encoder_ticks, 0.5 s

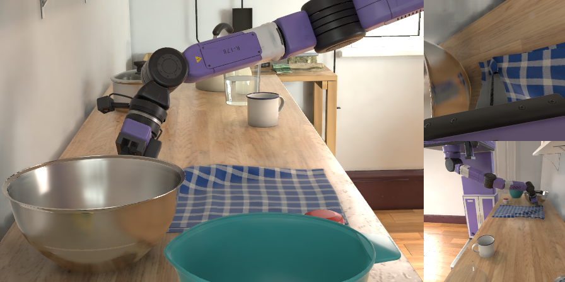R joints -69 67 -81 43 -89 49 14, 183 762 27, -47 37 -80, 87 7 -49, 2. Torso joints 543. Camera -946 603 424, 97 -2 -25, -2 -100 -2
1261,2816,1129,2541,1033,2603,2209,2,543

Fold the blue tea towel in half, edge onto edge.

1258,2777,1196,2509,1106,2581,2093,0,543
